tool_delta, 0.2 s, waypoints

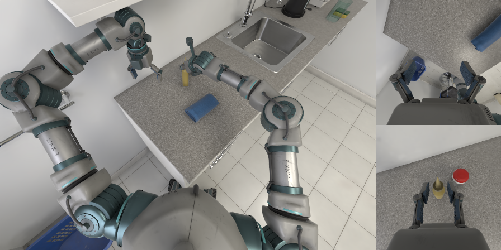R -9 536 620, -33 65 69, 90 -1 44, 42. L -166 468 460, 0 100 0, 98 0 -20, 96. Base. Head 12 62. Camera 1591, 0 89 46, 100 0 0

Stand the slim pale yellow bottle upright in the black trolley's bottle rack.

R500500506499501500500 L500500500500500500500
